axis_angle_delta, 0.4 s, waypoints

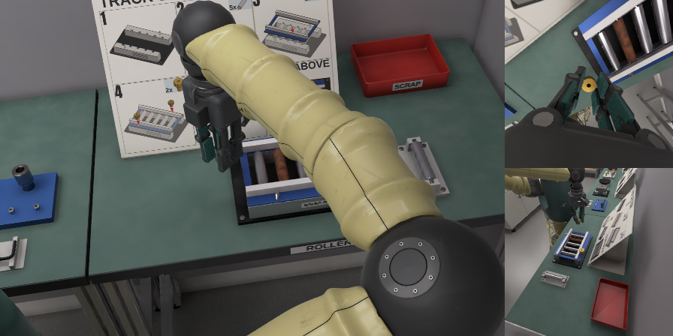R 580 59 969, 0 0 -100, 17 -99 0, 22. Camera 219 -543 1700, 38 55 -74, 77 -63 -7

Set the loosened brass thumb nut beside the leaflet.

position: -3.8 8.3 -1.4; rotation: 0.00 -0.01 -1.00 26.9; gripper: 0.0
